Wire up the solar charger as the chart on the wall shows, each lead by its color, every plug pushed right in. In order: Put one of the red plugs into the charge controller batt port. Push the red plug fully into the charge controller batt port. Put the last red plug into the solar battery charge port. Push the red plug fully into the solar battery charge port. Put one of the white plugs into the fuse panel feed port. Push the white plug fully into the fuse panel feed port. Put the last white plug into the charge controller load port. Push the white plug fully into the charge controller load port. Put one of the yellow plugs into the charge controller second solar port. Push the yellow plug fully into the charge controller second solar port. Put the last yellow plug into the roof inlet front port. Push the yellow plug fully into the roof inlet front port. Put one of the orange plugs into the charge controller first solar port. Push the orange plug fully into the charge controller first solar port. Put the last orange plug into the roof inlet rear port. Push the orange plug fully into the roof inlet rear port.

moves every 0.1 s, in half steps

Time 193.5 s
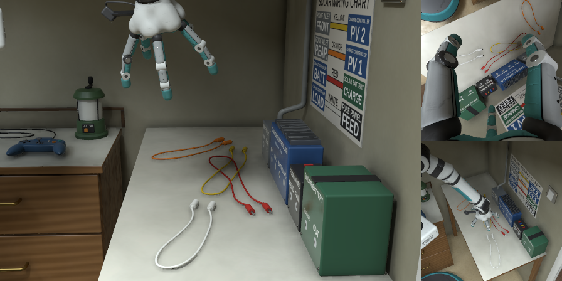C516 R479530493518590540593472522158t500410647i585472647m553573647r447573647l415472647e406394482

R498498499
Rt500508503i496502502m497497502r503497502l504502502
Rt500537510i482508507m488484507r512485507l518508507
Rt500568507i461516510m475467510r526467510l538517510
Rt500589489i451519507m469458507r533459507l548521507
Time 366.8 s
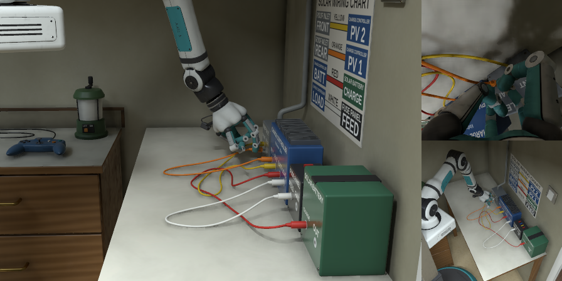C516 R529600581558582496581442494025t500528600i526492608m512511645r488511645l475492609e459457553

R518496499
R515496500
R512496498
hold
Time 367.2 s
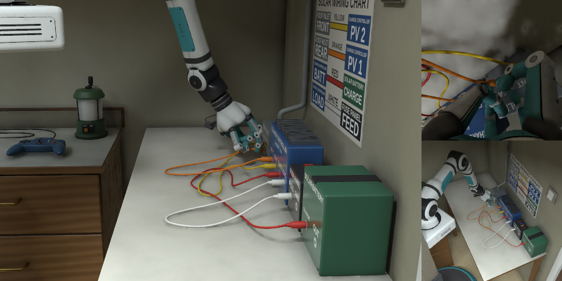C516 R531600582557582496582442494022t500528600i526492608m512508644r488507643l475492609e460458553

R501498496
R494498495
R493500496
hold
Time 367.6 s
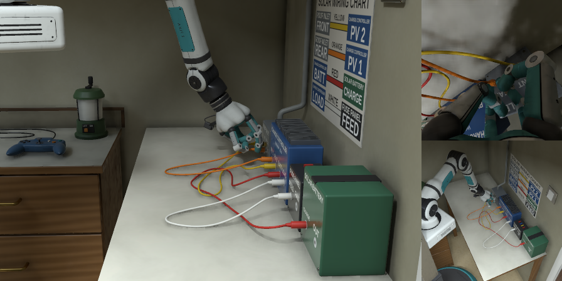C516 R530600581558582496581442494023t500528600i526492608m512509645r488509644l475492609e460457553

R495498497
hold
hold
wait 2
Rm505506500r495506500
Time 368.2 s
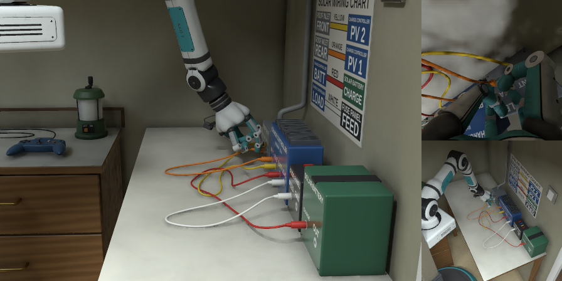C516 R530600582558582496581442494024t500528600i526492608m512510645r488510645l475492609e460457553

hold
Rm505506499r495506500
Rm504507499r496507499
Rm502507501r498507501
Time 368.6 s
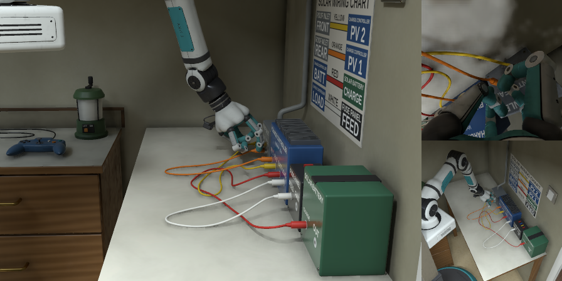C516 R530600582558582496581442494035t500528600i526492608m517517644r483517644l475492609e460457553

Rm499505502r500505502
Rm498502502r501502502
hold
Rm499499501r501500501
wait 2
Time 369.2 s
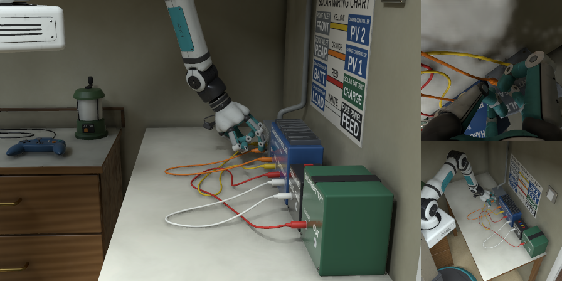C516 R530600582558582496581442494039t500528600i526492608m516521647r484522647l475492609e460457553

R484506496500488500500r501500500
R470512497500478500500
R476508497500482500500
hold
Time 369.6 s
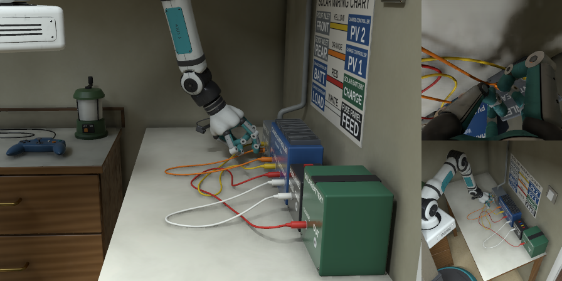C516 R526602582558582502582442503038t500528600i526492608m516521647r484522647l475492609e460457553

hold
hold
Rm495494500r505493501
hold
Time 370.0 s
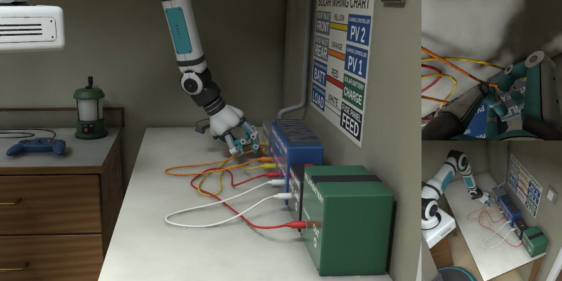C516 R526602582558582502582442503034t500528600i526492608m514519647r486519648l475492609e460457553

Rm495494500r505493500
Rm495494500r505494500
Rm494494500r506494500
Rm494494499r507495499
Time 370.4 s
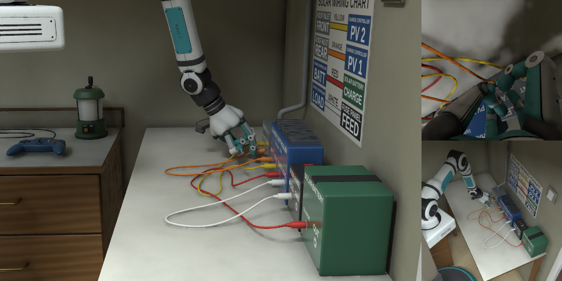C516 R526602582558582502582442503023t500528600i526492608m510513648r490511649l475492609e460457553

Rm494495499r509494497
Rm492493497r511493495
Rm490492495r513494493
Rm489492493r511498495
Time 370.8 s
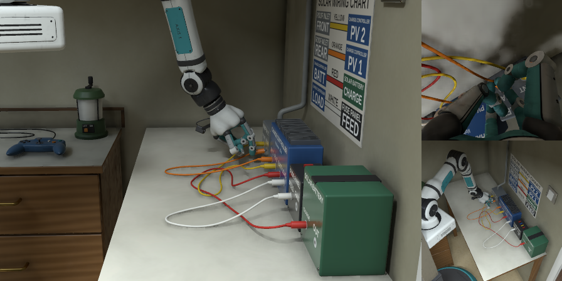C516 R526602582558582502582442503018t500528600i526492608m509509649r492507647l475492609e460457553

hold
hold
R499498498
hold
R505494496
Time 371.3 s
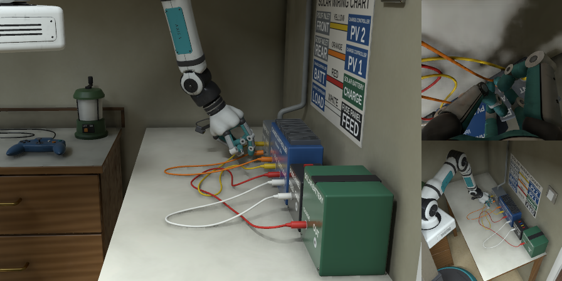C516 R526602582557582502582442503017t500528600i526492608m509507648r493506646l475492609e460457553

R513490496
R517488495
R520490496m496509500r500510502
R524490497m494514501r503515503
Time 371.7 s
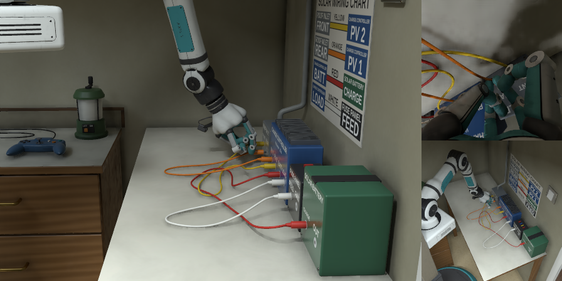C516 R528600581557582502582443504014t500528600i526492608m510502644r492501643l475492609e461456552

R529490498m495514501r503517504
R531488499501502498500m497518505r501521507
R529490500m500521508r500522509
Rm499520508r500521509
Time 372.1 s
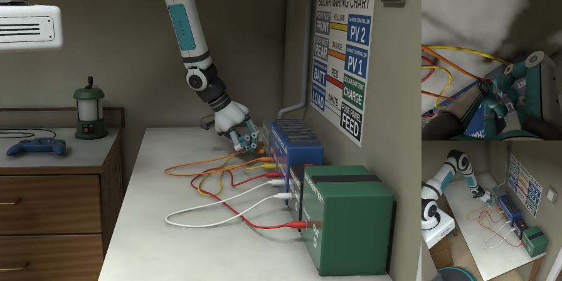C516 R529599581556583502582444503015t500528600i526492608m511500641r492499640l475492609e461456551

R523496499
R504504499
R472512496m497494499r500496500
R498494499m497490498r500492498 B500500500
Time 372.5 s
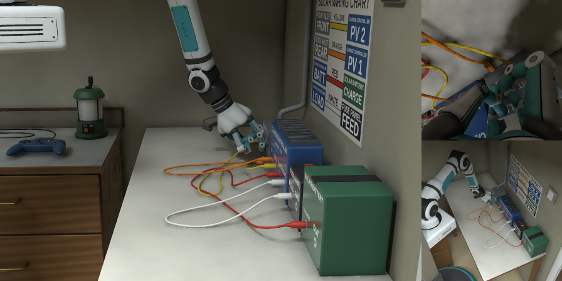C516 R530600581557582502582443502028t500528600i526492608m509518648r492517649l475492609e461456551

Rm498492498
hold
hold
hold
R501498498
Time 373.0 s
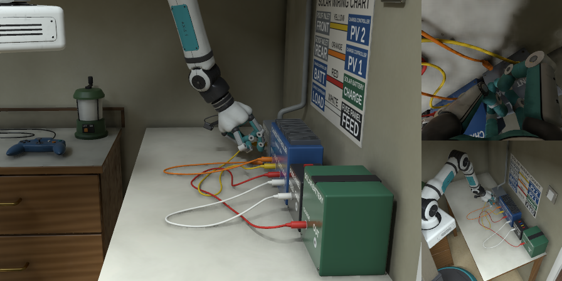C516 R532599581558582502582442502020t500528600i526492608m508510647r492510647l475492609e462456551

R504496499
hold
R497496497
R482502497
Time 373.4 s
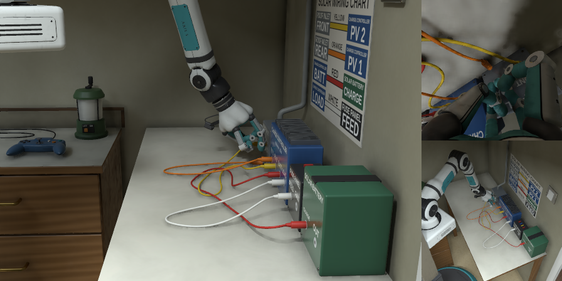C516 R532599581557582502582442502020t500528600i526492608m508510647r492510647l475492609e462456550

R470506497
R474506497
hold
hold
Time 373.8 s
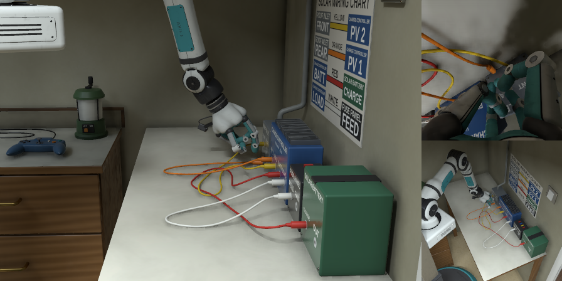C516 R528600581558582502582442503020t500528600i526492608m508510647r492510647l475492609e461456552

hold
hold
hold
Rm505507500r495507500
hold
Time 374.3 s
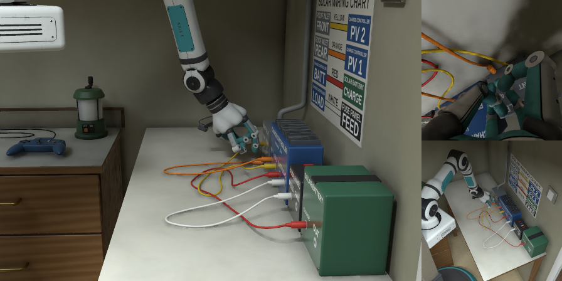C516 R528600581558582502582442502024t500528600i526492608m509513646r490513646l475492609e461456552

Rm505507500r495507500
Rm505507500r495507500
hold
hold
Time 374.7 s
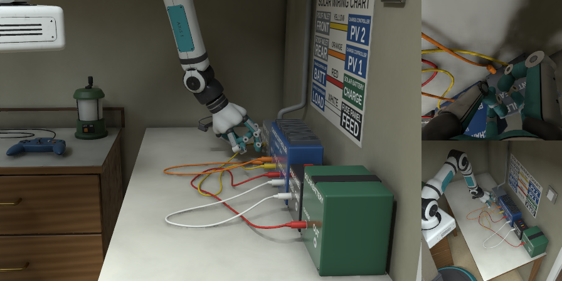C516 R528600581558582502582442502036t500528600i526492608m515520646r485520646l475492609e461456552

hold
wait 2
R495496497
R489492497
R482484497
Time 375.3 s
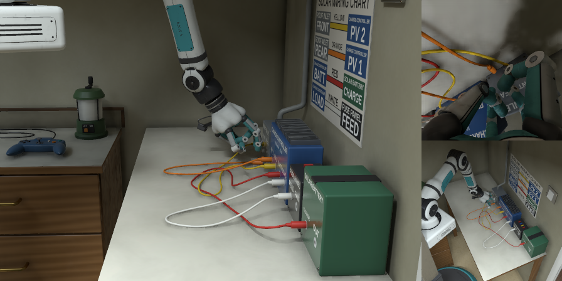C516 R527600581557582502582443503038t500528600i526492608m515521646r484521646l475492609e460455552

R476474497
R470462497
R465454496
R467450495
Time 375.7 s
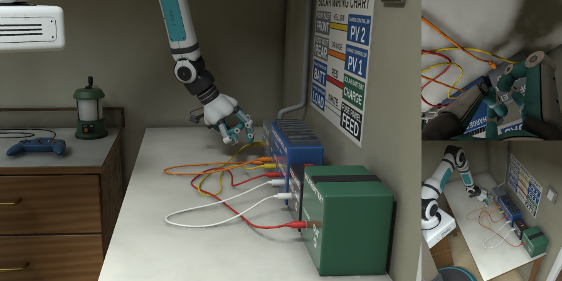C516 R521592581558582502582442503038t500528600i526492608m515521646r484521646l475492609e457447552

R472452496
R480462498
R487474498
hold
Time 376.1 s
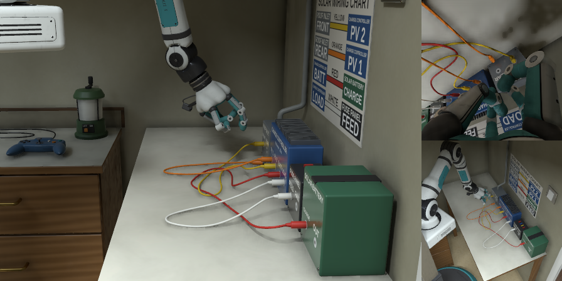C516 R516584581558582502582442502038t500528600i526492608m515521646r484521646l475492609e453439552

hold
hold
hold
R510508499500496500500
R523520499500494500500
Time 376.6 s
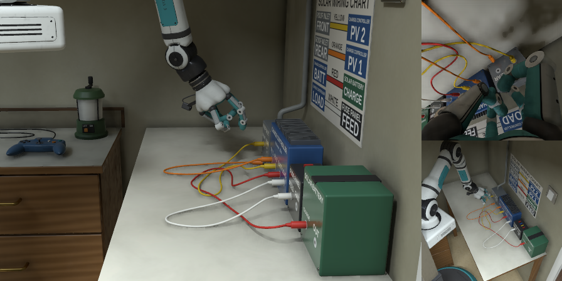C516 R517585581558582503582442503038t500528600i526492608m515521646r484521646l475492609e454439552

R534530500501492502500
R538534501500492500500
R535532500500492500500
R525524501500494500500
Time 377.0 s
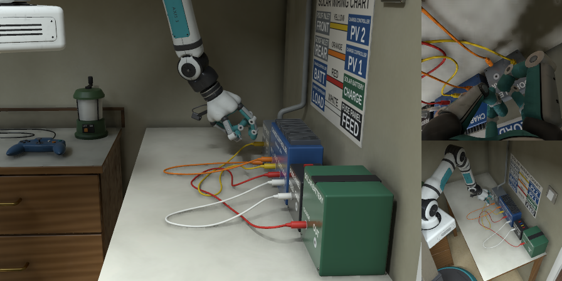C516 R524592582557582505582443508038t500528600i526492608m515521646r484521646l475492609e459447551

R514512498500496500500
hold
hold
hold
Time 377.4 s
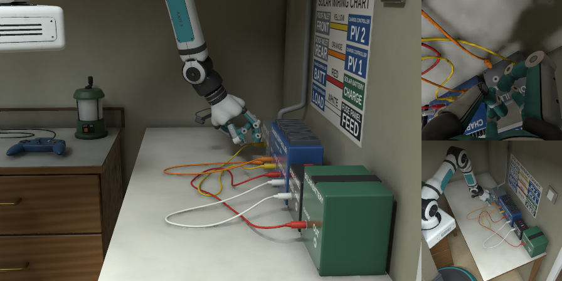C516 R526594582557582506582443510038t500528600i526492608m515521646r484521646l475492609e460449550

R500512500502502499500
R500528500502506499500
R498546501502510499500
R499554502499512498500
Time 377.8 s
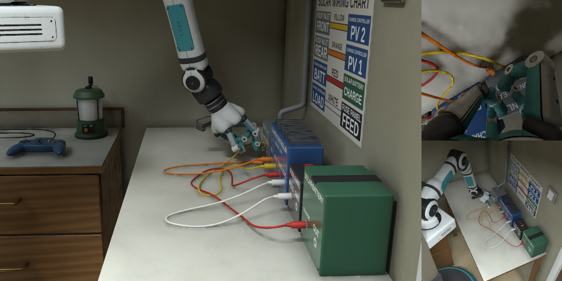C516 R526602582557582504582443505038t500528600i526492608m515521646r484521646l475492609e460455552

R498550501499508498500
R498538499500504500500
R499524496
R499514496
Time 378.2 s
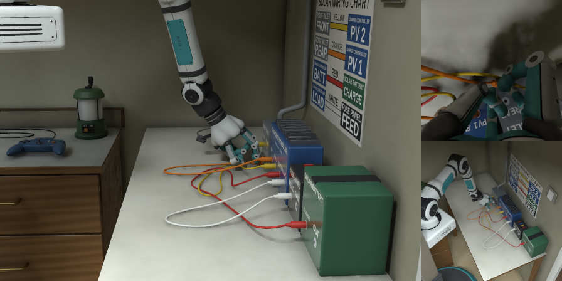C516 R526610582557582502582443503038t500528600i526492608m515521646r484521646l475492609e461464554

R499506498
hold
hold
hold
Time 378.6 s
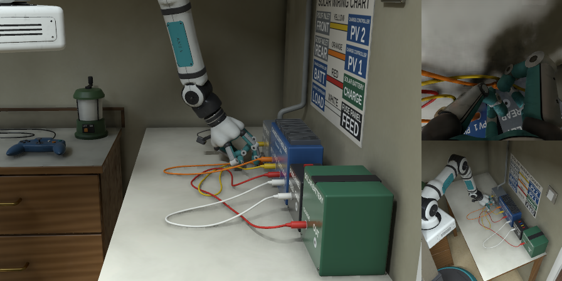C516 R526610582557582502582443503038t500528600i526492608m515521646r484521646l475492609e461465554

hold
hold
Rm495494500r505494500
hold
Rm496495500
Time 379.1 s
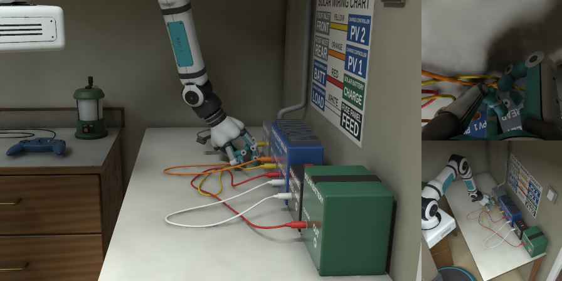C516 R526610583557582502582443503032t500528600i526492608m513517647r487518647l475492609e461465554

Rm497495500r504495499
Rm495494499r506493498
Rm493493498r508492497
Rm492493496r509491496
Rm491493494r511492494
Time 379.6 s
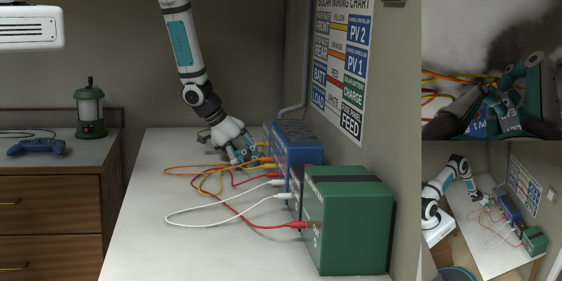C516 R527610583558582502582442503028t500528600i526492608m512514648r488514648l475492609e461465554

Rm491496495r512493493
hold
hold
R497496497
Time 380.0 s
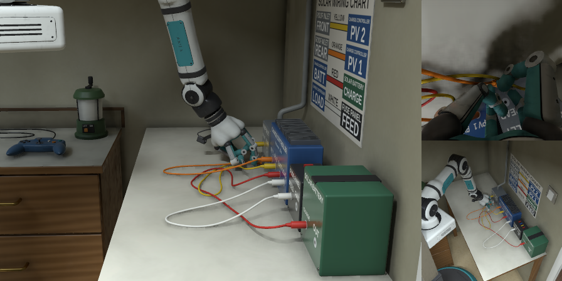C516 R527610583558582502582442503026t500528600i526492608m512513647r488513647l475492609e461465554

R497490497
R499476496
R499462496
R496448495
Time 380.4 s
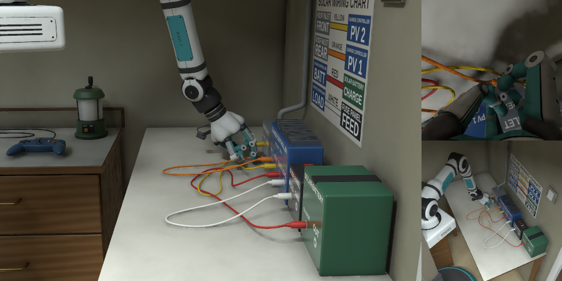C516 R526605582557582502582443503025t500528600i526492608m513512646r489511646l475492609e460460553

R494440495
R492440494
R489448493
R489462493
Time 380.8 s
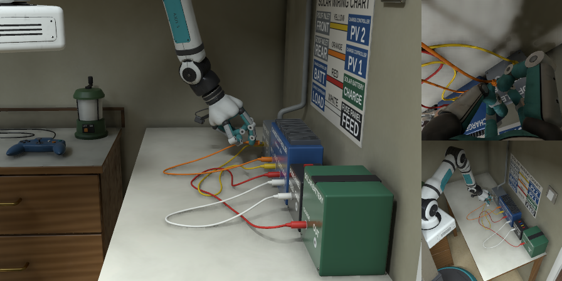C516 R525593582557582502582443503025t500528600i526492608m513512646r489511646l475492609e458449552

R489474493
hold
hold
hold
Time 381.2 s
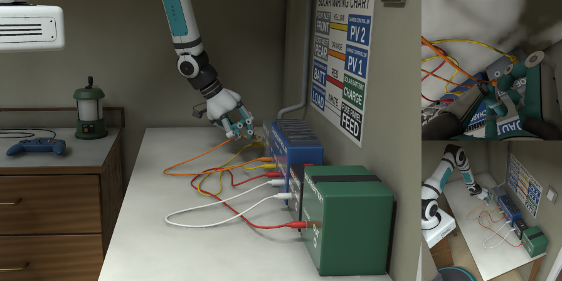C516 R524590581557582502582443503025t500528600i526492608m513512646r489511646l475492609e457446551

hold
R501512496502496499500
R503528495502494499500
R508540493500492500500
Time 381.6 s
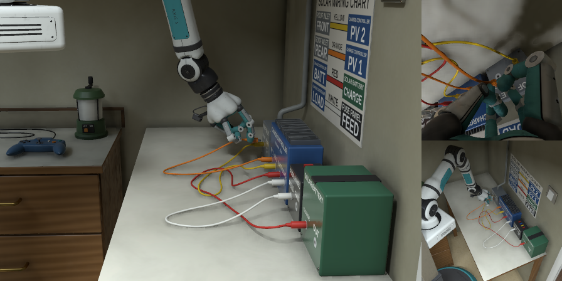C516 R524593581557582503582443504025t500528600i526492608m513512646r489511646l475492609e458448551

R513540494500492500500
R517528495
R520510496502498499500
R520498498
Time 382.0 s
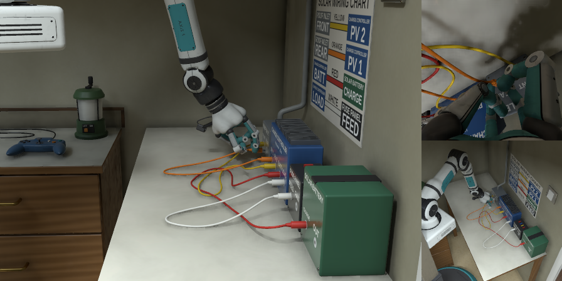C516 R528600580557582506582443507025t500528600i526492608m513512646r489511646l475492609e462455550

R518496499
R516496497
R514496498
R506496498
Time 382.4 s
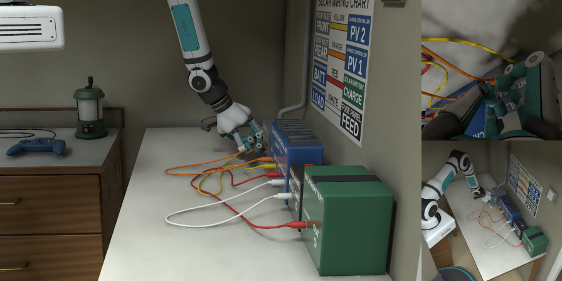C516 R531599581557582506581443507021t500528600i526492608m513509645r490506644l475492609e463455549

R497498497
R493500496
R491500497
hold
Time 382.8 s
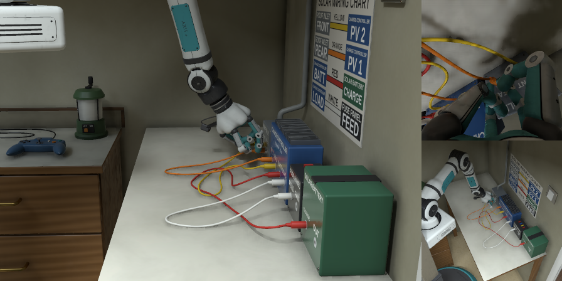C516 R530600580557582506581442507023t500528600i526492608m513511646r490508645l475492609e462455550

R495498497
hold
hold
Rm505507500r495507500
hold
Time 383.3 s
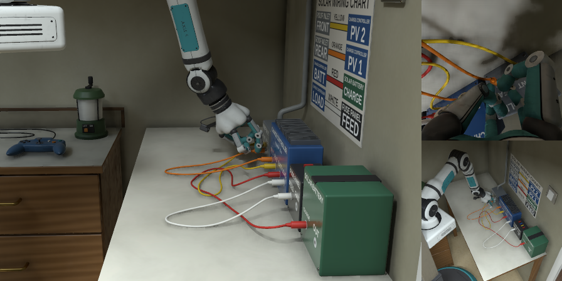C516 R530600580557582506581443507025t500528600i526492608m513513646r490510645l475492609e462455550

Rm505506499r495506500
Rm504506500r495507499
Rm500503500r497507501
Rm499502501r499505502
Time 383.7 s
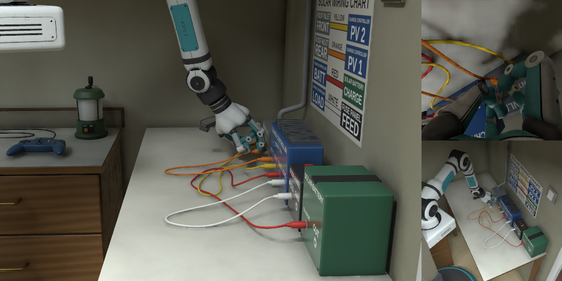C516 R530600580557582506581442507038t500528600i526492608m518521646r484519644l475492609e462455550

hold
Rm499500500
Rm499500500
Rr501500500
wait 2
R484506501500506500500
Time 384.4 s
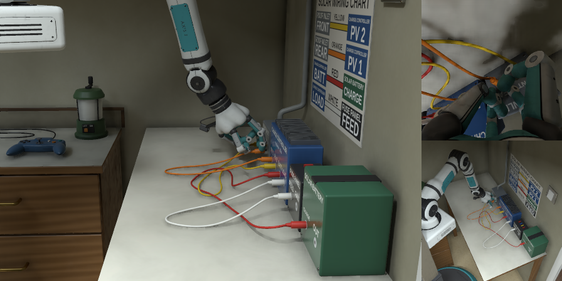C516 R529600580557582506581442507038t500528600i526492608m516522647r484521646l475492609e462455550

R471514502500512500500
R477512501
hold
hold
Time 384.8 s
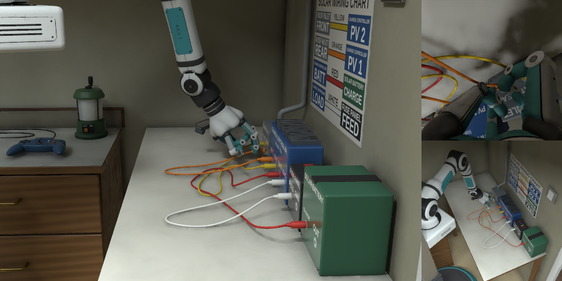C516 R526602581557582503582442503038t500528600i526492608m516522647r484521646l475492609e460457552

hold
Rm495494501r505493501
hold
Rm495493500r505493500
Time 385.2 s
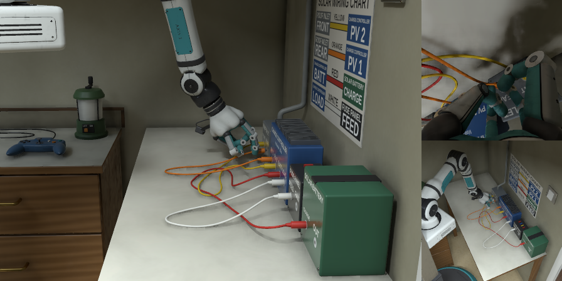C516 R526602581557582503582442503031t500528600i526492608m513517648r487517648l475492609e460457552

Rm495493500r505494500
Rm495494500r506494500
Rm494494499r507495499
R499498498m492494498r509495498
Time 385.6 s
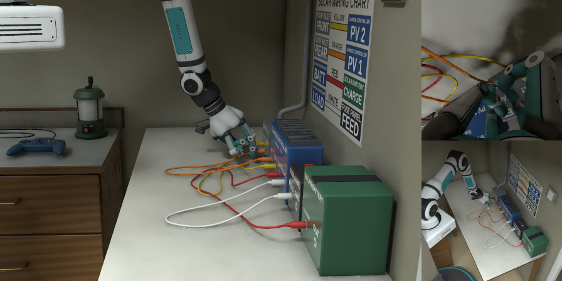C516 R526602581557582503582442503023t500528600i526492608m510511649r491511649l475492609e460457552

Rm489492495r511493495
Rm487491492r513493493
hold
hold
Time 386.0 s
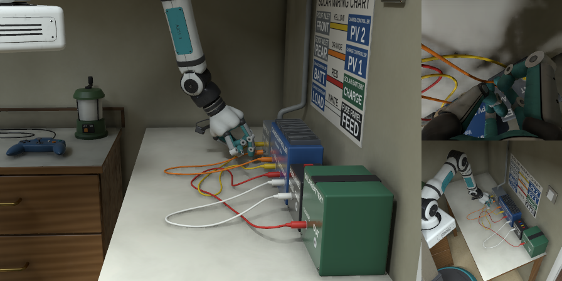C516 R526602581557582503582443503017t500528600i526492608m510506647r492506647l475492609e460457552

Rm496507499r502507500
Rm496512500r502512501
R503494497500502500500m494514500r505513500
R510490499m492511499r507512499
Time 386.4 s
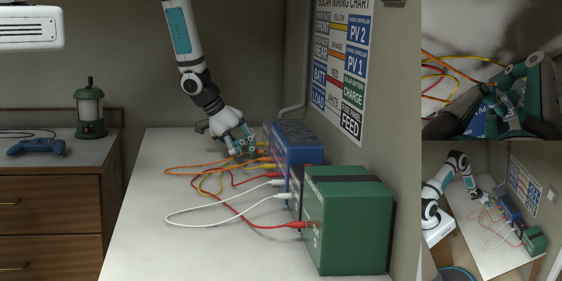C516 R525602581557582502582443503023t500528600i526492608m510512646r491512646l475492609e460457552

R519486501m489507499r509509499
R525488499m487505500r511507501
R531488499
R537488499m497501502r505500501
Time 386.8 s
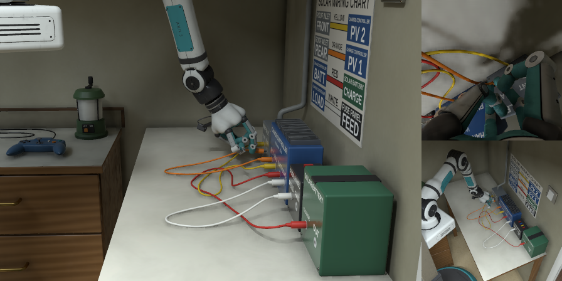C516 R527600581557582502582443503016t500528600i526492608m509504644r490504644l475492609e461456552

R537490499m495505503r508504502
R533492498m493512504r509510503
R525494499m498519508r503517507
Rm500522509r500522509
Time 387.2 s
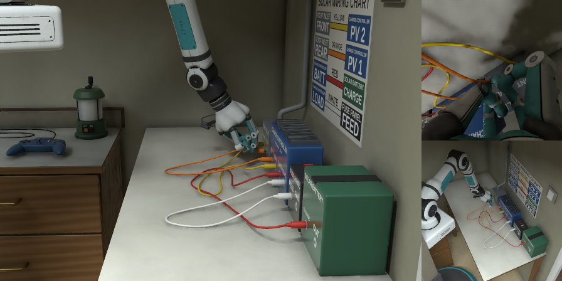C516 R529599581556583502582444503017t500528600i526492608m511496642r492496641l475492609e461455551

R512498498
R497504497
R491508498
R498506499m492511502r502512504
